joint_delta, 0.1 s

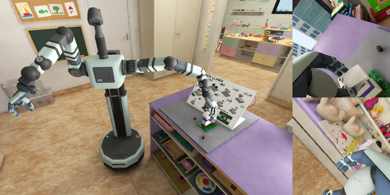R joints 157 -13 -9 102 19 -35 45, 522 -302 333, 0 0 -100, 50 -87 0, 47, tips 13 9 104, 20 69 105, 5 69 105, -8 34 55. L joints 122 53 -68 59 -57 -2 -1, 337 732 137, 0 -1 -100, -88 -48 0, 26, tips 13 -18 104, 21 -57 105, 6 -57 105, -8 -36 47. Torso joints 746. Base. Camera 1064 322 752, -84 -1 -55, 0 100 -3

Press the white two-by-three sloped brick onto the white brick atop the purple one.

R500500500500500500500501t500500500i500500500m500501500r500500500 L500499500501500501500485t503474492i498513496m499511496r500500500 B500500500
